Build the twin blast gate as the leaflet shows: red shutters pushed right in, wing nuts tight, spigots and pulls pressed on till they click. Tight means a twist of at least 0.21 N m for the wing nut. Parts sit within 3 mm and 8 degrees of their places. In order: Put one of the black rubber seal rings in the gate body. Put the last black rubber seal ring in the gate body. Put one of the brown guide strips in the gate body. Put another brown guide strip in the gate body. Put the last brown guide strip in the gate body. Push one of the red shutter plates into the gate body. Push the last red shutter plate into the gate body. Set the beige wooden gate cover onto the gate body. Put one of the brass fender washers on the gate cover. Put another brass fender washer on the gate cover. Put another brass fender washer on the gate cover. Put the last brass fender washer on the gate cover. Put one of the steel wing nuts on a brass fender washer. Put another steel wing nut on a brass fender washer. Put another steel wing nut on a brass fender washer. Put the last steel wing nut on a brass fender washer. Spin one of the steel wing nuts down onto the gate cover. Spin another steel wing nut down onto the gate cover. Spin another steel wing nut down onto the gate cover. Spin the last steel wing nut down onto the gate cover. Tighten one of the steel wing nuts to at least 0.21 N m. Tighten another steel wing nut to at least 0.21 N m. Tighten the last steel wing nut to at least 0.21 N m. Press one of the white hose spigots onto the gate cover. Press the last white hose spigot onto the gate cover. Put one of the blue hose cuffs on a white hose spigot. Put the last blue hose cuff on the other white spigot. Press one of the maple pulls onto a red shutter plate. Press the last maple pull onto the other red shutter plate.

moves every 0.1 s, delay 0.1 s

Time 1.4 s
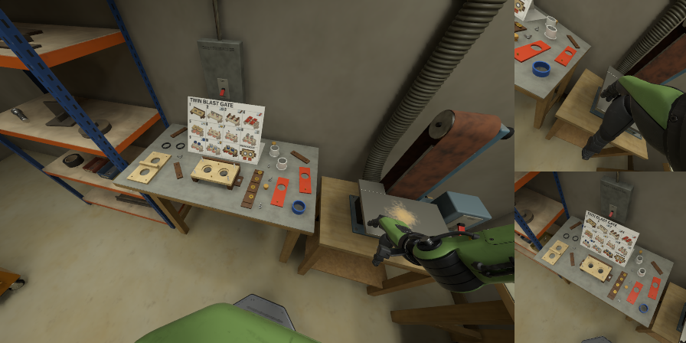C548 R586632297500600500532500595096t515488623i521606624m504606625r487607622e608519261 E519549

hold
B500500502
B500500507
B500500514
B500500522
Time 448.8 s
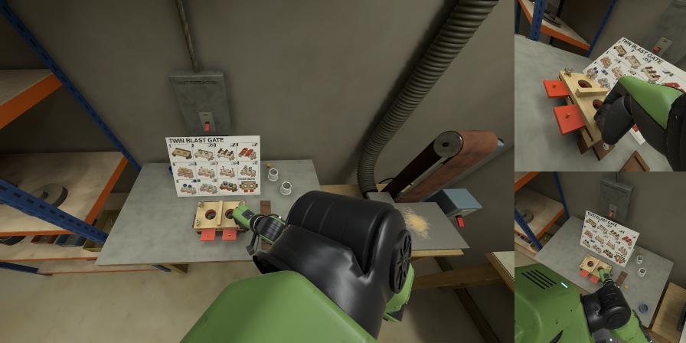C551 R479672321475596514435472571000t521544580i518546624m506543575r490540566e569624259 E451552

R504501509i498509502
R506500508500500500500i498510502
R508500507i498510502
R509500505
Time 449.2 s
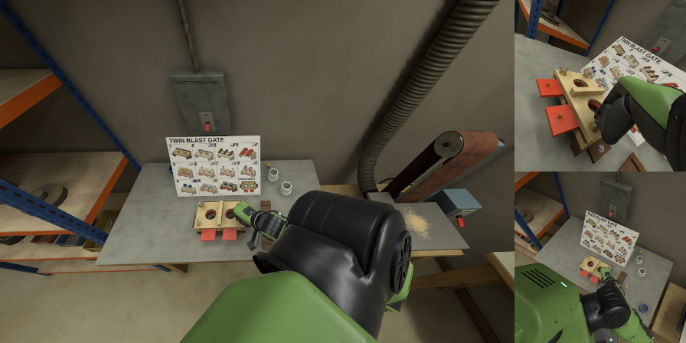C551 R480672325475596515435472570000t521544580i517549625m506543575r490540566e571623264 E451552

R510501503499500500500
R510501500499499500500
R509501497
R507500494499499500500
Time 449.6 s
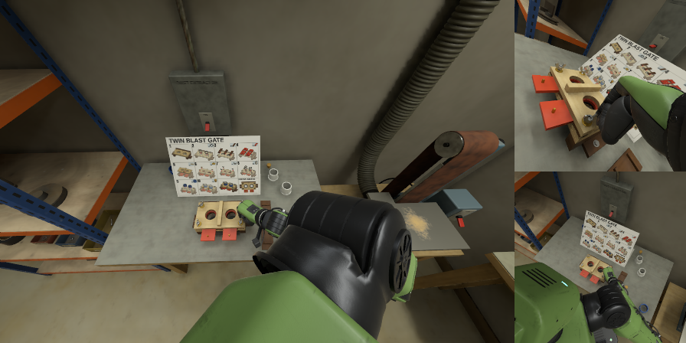C551 R484673326475596514434473570000t521544580i516555626m506543575r490540566e576619267 E451552

R505500492
R502500491499499500500i500501500
R501500492i501496499
R500500495i501495499
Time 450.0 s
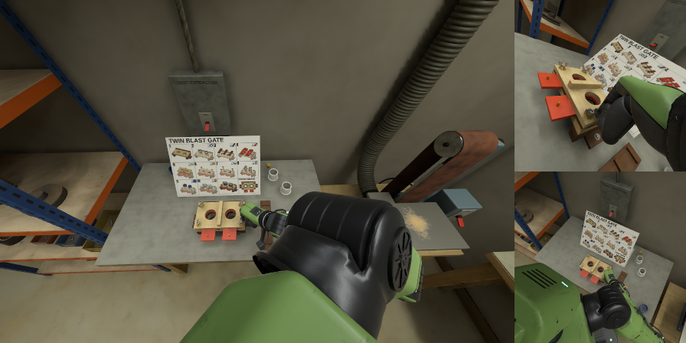C551 R486673323475596512434474570000t521544580i516553626m506543575r490540566e578617267 E451552

R500500497
hold
hold
hold
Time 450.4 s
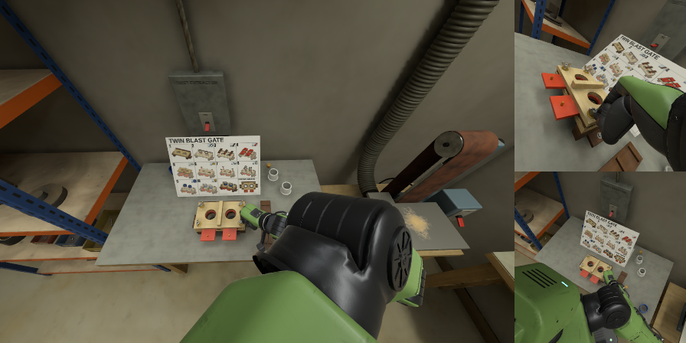C551 R486673321475596512433474570000t521544580i517548625m506543575r490540566e578617265 E451552

R499500498
R498500495
R497499493
R495499493
R493500494
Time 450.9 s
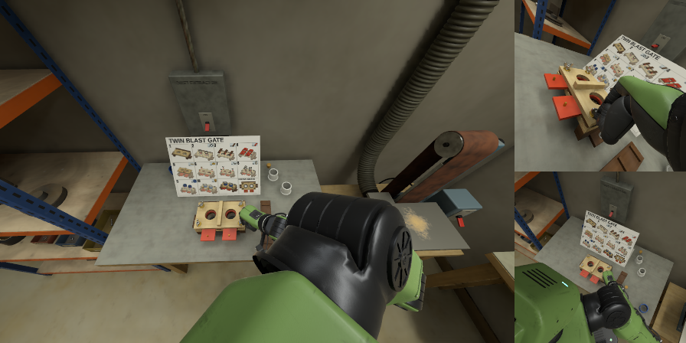C551 R485673320475596512433474570000t521544580i517548625m506543575r490540566e578618263 E451552

R491500496501500500500
R491499499
R490499501501501500500i500501500
R491499504i500501500
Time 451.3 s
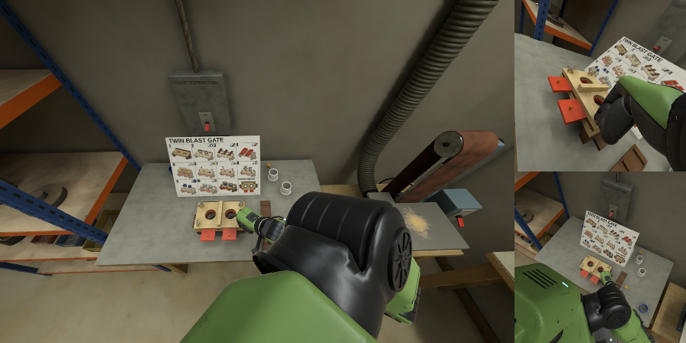C551 R482673318475596513433473570000t521544580i518547624m506543575r490540566e573621258 E451552

R492500506i500501500
R494500508501501500500i499502501
R496500508i499503502
R498500509i499504502
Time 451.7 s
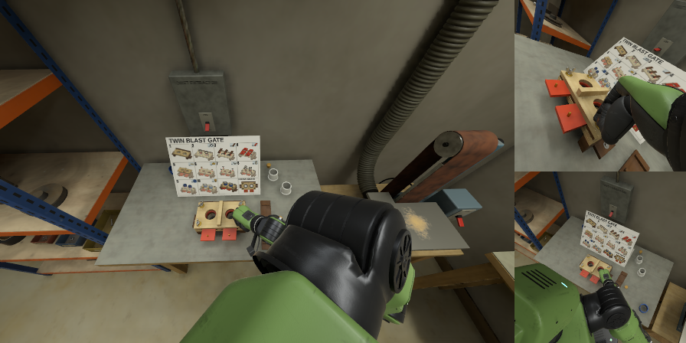C551 R479673320475596514434473570000t521544580i518543622m506543575r490540566e570623259 E451552

R500499510i499506502
R504500510i499506502
R506501509500500500500i499506502
R509501508
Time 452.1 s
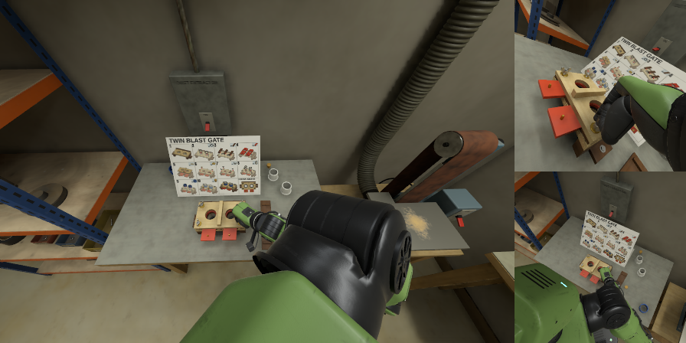C551 R479672323475596515435472571000t521544580i518544623m506543575r490540566e570623263 E451552

R510502505i499506502
R511501502499499500500i499504501
R510500500
R509500497499499500500
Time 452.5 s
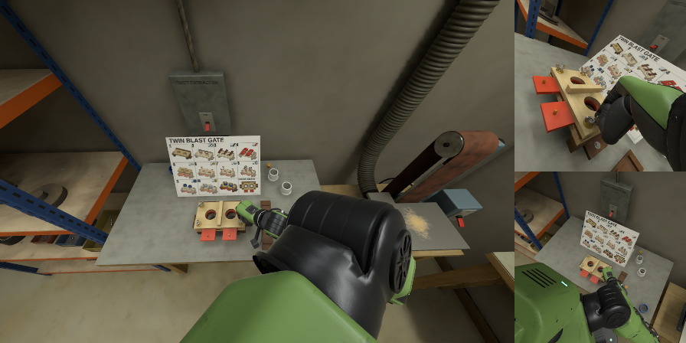C551 R483673326475596514435472570000t521544580i517552626m506543575r490540566e575620267 E451552

R508500495i500499500
R506500493499499500500i500498499
R504500492i500497499
R502499492i500498499
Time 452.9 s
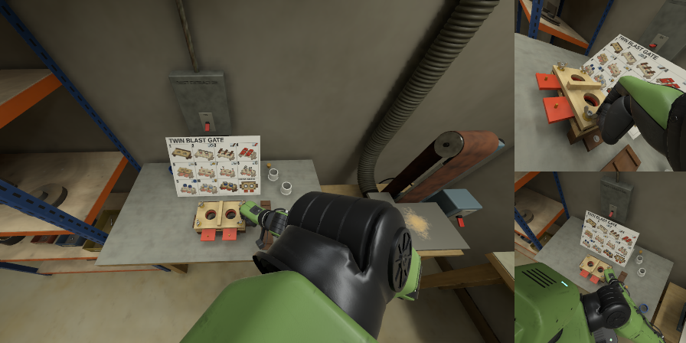C551 R486673324474596513434473570000t521544580i516554626m506543575r490540566e579617268 E451552

R500499494i500496499
R500499496500500500500
Ri501494498
hold
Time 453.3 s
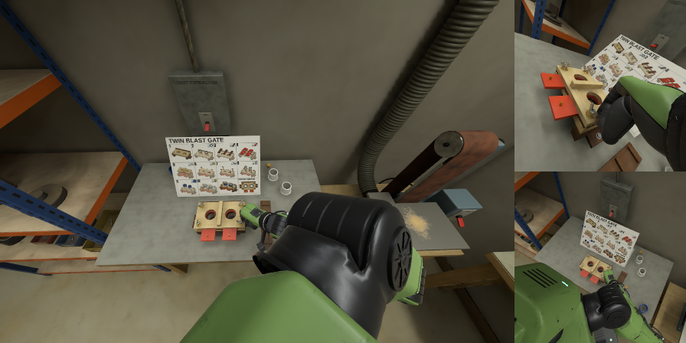C551 R486673322475596512433474569000t521544580i516554626m506543575r490540566e579617266 E451552

Ri501494498
Ri501493498
Ri501492498
R500500498
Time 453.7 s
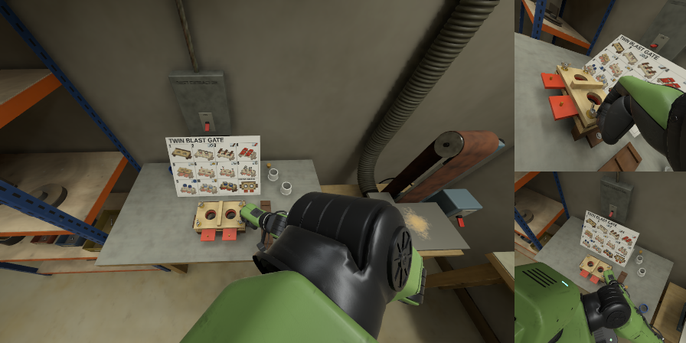C551 R486673322475596512433474569000t521544580i516552626m506543575r490540566e579617266 E451552

R499500496i501491497
R497500493
R495499491
R493499491
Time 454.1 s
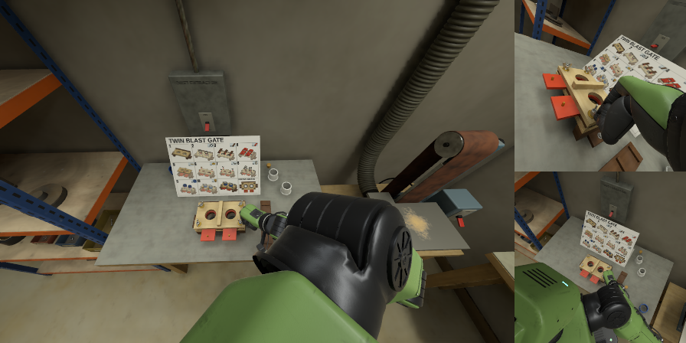C551 R486673320475596512433474570000t521544580i518545624m506543575r490540566e578617264 E451552

R492499494
R492500497i500498499
R496500499500500500500i500499499
R499500500i500501500
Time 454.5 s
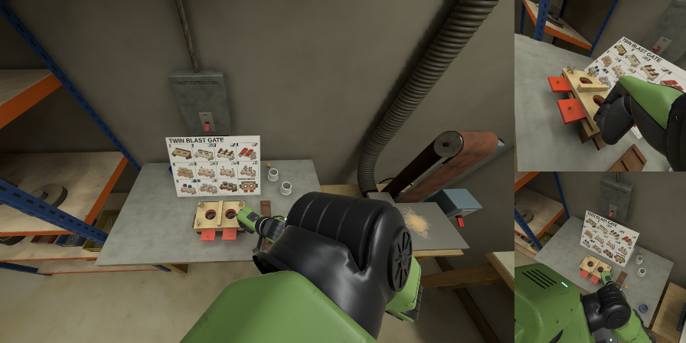C551 R483673318475596513434473570000t521544580i518542623m506543575r490540566e574620259 E451552

Ri499505502
Ri499506503
R499500500500500500500
R495500502i499506502
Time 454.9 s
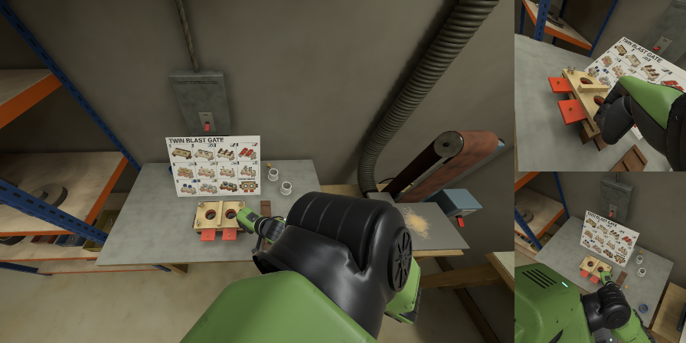C551 R483673318475596513434473570000t521544580i518543623m506543575r490540566e574620259 E451552

R491500504501501500500
R491500505i499507502
R492500506i498509503
R496500505
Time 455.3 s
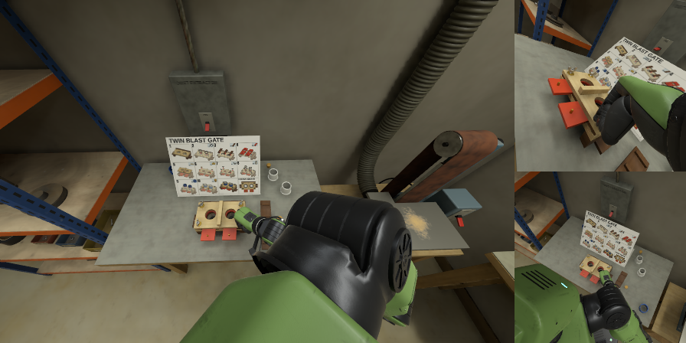C551 R480673319475596513434473570000t521543580i518544623m506543575r490540566e571622258 E451552

R499500503i499506502
Ri499507502
hold
R499500502
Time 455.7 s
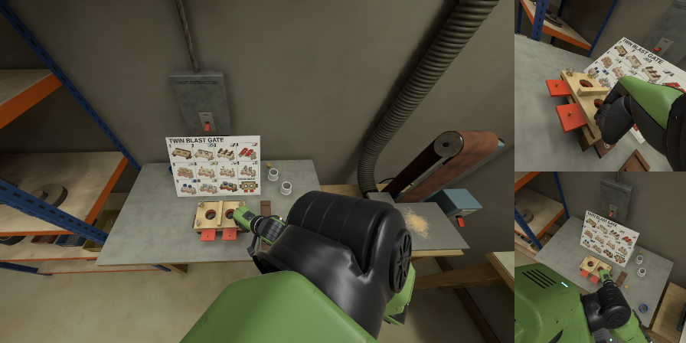C551 R479673320475596514434473570000t521544580i517547624m506543575r490540566e570623258 E451552

R498499505
R498499507500500500500
R498499509501500500500
R499499509i498506502
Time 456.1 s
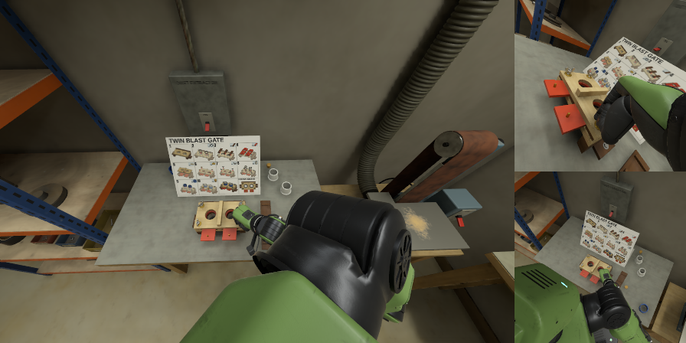C551 R479673321475596514435473570000t521544580i517547624m506543575r490540566e570623259 E451552

hold
hold
hold
Ri499504501
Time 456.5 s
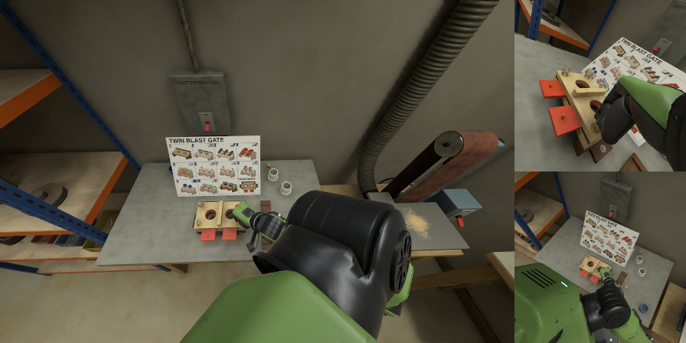C551 R479672323475596515435472570000t521544580i517550625m506543575r490540566e570624261 E451552

R501500502
R502501504i499505501
R504501506i499502501
R506500507i499501500
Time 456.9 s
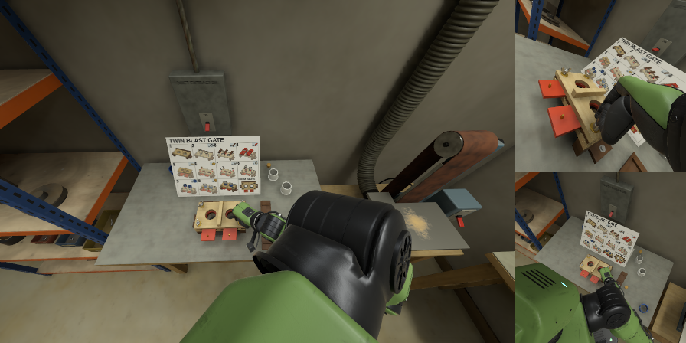C551 R479672324475596515435472570000t521544580i517551625m506543575r490540566e570623262 E451552

R507500505i500499500
hold
Ri500498499
Ri500497499
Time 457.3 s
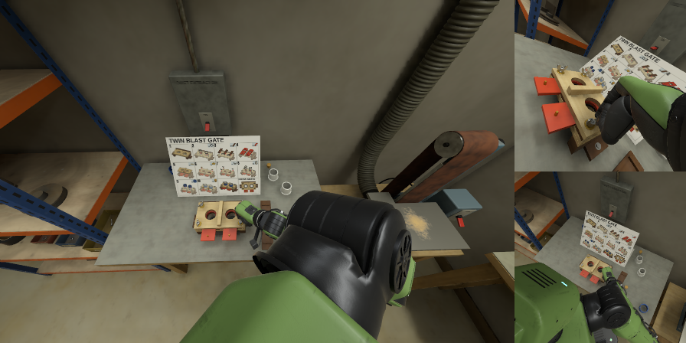C551 R481672325475596515434472570000t521544580i516552626m506543575r490540566e573621265 E451552

R500500501i500499500
R501500501i500498500
R504500501
R508500500499500500500i500497499
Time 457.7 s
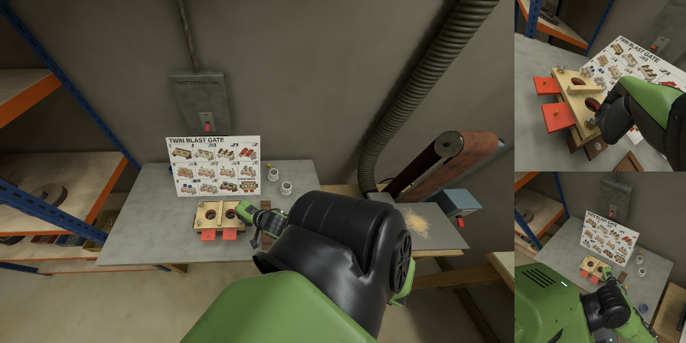C551 R481672325475596515434472570000t521544580i516552626m506543575r490540566e573621266 E451552

R509500498
R507500496499499500500i500497499
R504500497i500497499
R502500499i500496498
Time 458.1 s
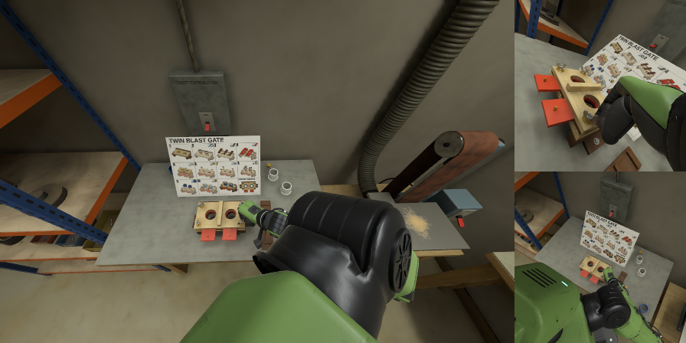C551 R484672325475596513434473570000t521544580i516552626m506543575r490540566e577619267 E451552

Ri501495498
hold
Ri501493498
R501499499i501492497
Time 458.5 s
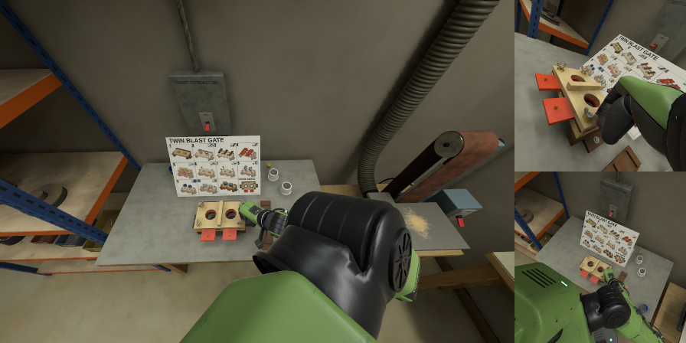C551 R485672324475596513434473570000t521544580i517551625m506543575r490540566e578618267 E451552

R502500496i501491497
R503500493499499500500i502491497
R503500491i502490496
R502500491
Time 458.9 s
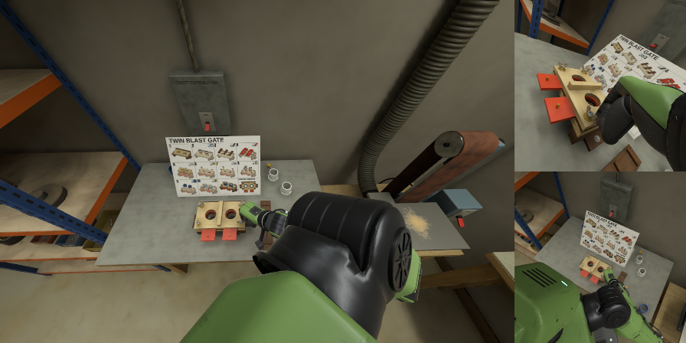C551 R485672323475596513433473570000t521544580i517548625m506543575r490540566e578618267 E451552

Ri501492496
Ri501494497
Ri500499500
Ri499500500
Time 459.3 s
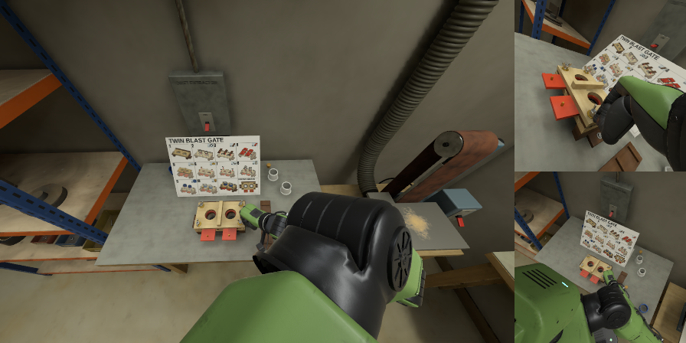C551 R486673321475596512433474570000t521544580i519540621m506543575r490540566e578617265 E451552

Ri499503501
Ri499501500
Ri499501500
Ri499502500
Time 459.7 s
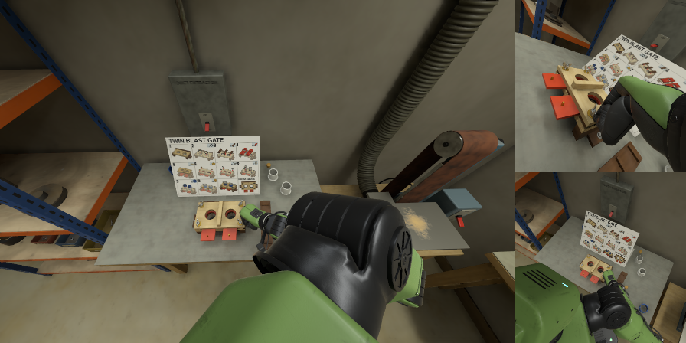C551 R486673321475596512433474570000t521543581i518542622m506543575r490540566e578617265 E451552

Ri499503501
hold
Ri499504501
hold
Ri499505501
Ri498506502
hold
Ri498507502
Ri498507502
Ri498508502
hold
Ri498509503
R498500500i497509503
R498500498i497510503
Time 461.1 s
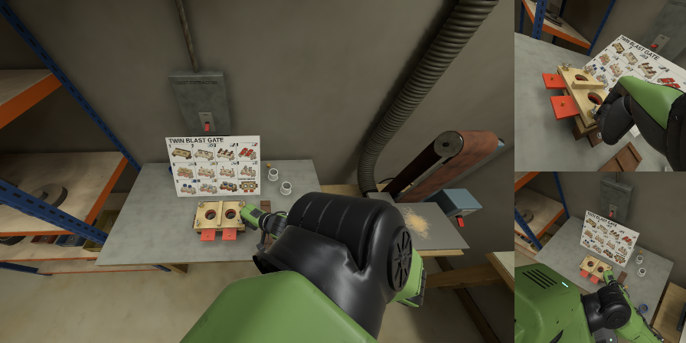C551 R486672321475596512433474570000t521544580i517548625m506543575r490540566e578617265 E451552

R498501496
R497500495i498504501
R495500494i499502500
R494500495
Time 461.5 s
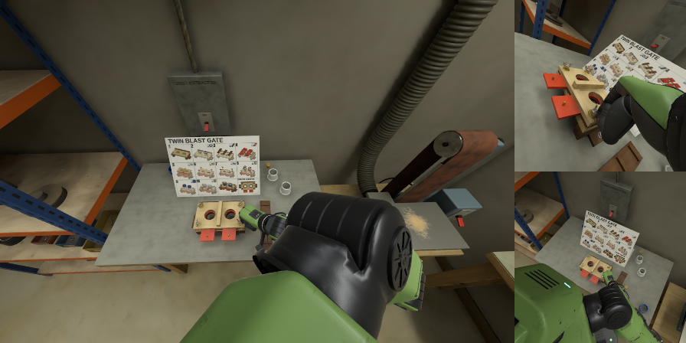C551 R485673320475596512433474570000t521544580i516553626m506543575r490540566e576618263 E451552

Ri499500500
R497500497i499502501
hold
hold
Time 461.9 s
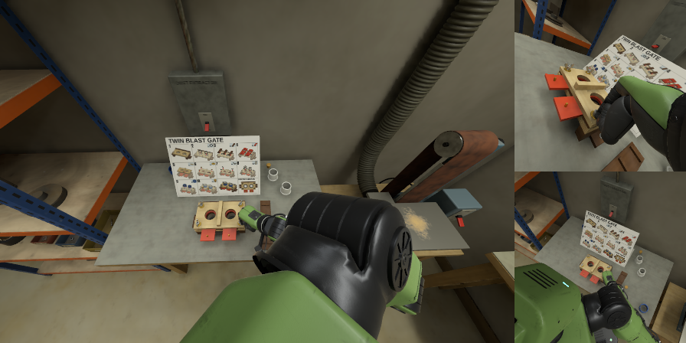C551 R484673319475596512433474570000t521544580i517550625m506543575r490540566e576619262 E451552

R496499497i499502500
R495499496i499501500
Ri499502500
Ri499500500
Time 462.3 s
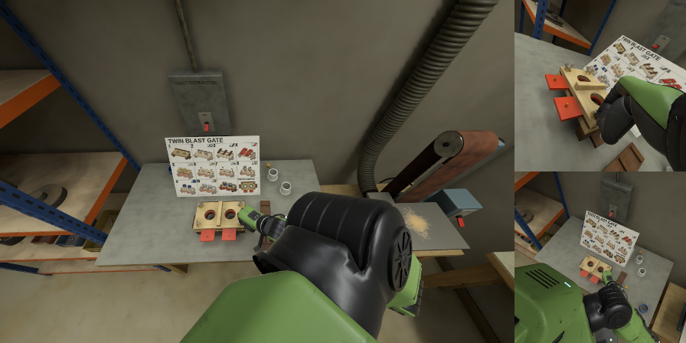C551 R484673319475596512433474570000t521544580i517550625m506543575r490540566e575619261 E451552

hold
hold
Ri500499500
R496499495i500499499
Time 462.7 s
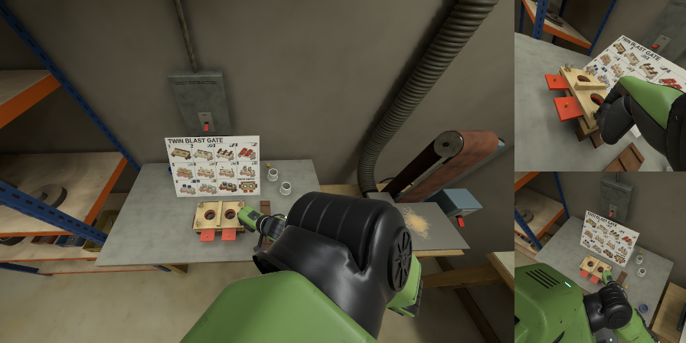C551 R484673319475596512433474570000t521544580i517550625m506543575r490540566e575619261 E451552

R495499495i500498499
Ri500497499
Ri500497499
Ri501495498
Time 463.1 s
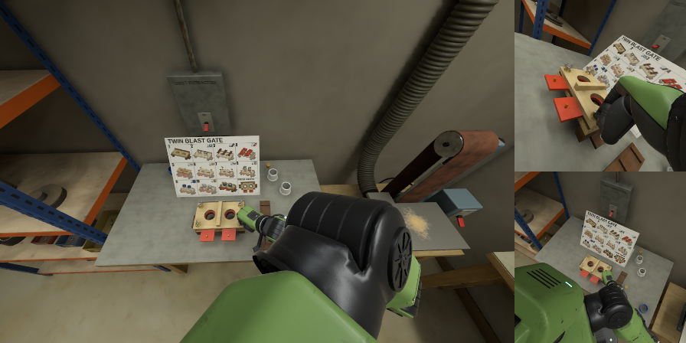C551 R483673319475596512433474570000t521544580i517549625m506543575r490540566e574620260 E451552

Ri501495498
Ri501494498
R495499496500500500500i501494498
R493499498501500500500i501493497
R492500499i501493497
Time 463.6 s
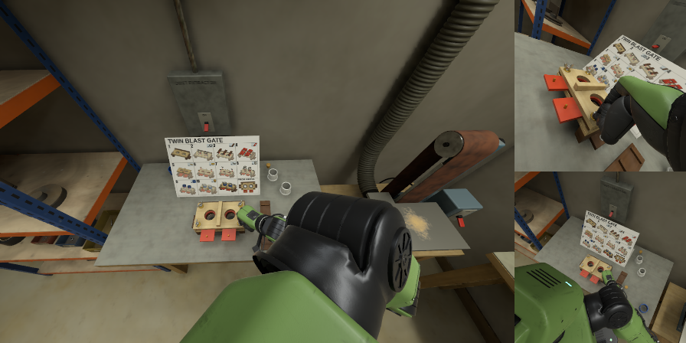C551 R483673320475596512434474570000t521544580i518546624m506543575r490540566e574620260 E451552

Ri501494497
hold
hold
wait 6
R500499494
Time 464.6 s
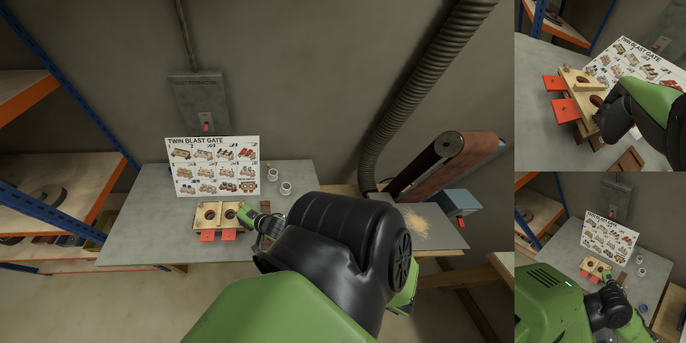C551 R482673320475596513433473570000t521544580i518542622m506543575r490540566e573621261 E451552

R504499494499500501500
R507498497499500500500i500499500
R508496502i499505503
R507491505499499500500i499506503
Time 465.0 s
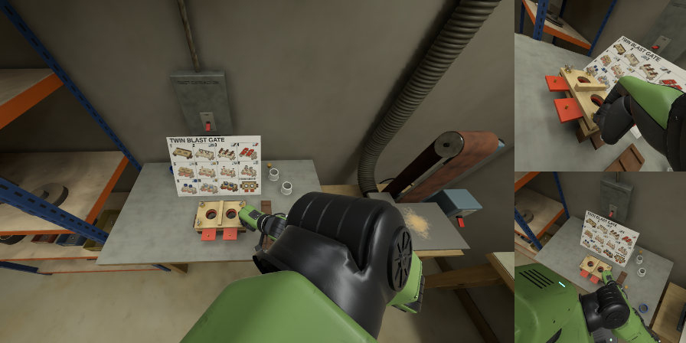C551 R485672320475596512433474570000t521544580i519540621m506543575r490540566e578618263 E451552

R503487504
R499484506i499504501
R498485510
R499489517501501500500
